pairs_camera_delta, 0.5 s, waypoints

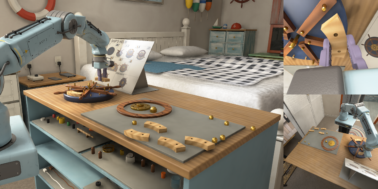R -214 -84 1319, -1 97 24, 54 -20 82, 28. Base. Camera 332, 1 -97 -25

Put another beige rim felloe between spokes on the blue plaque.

position x=+0 y=+4 z=+2 rotation rx=+0.1 ry=+0.1 rz=+0.0 grip=-28 | base forward=+0 left=+0 turn_left=+0.0
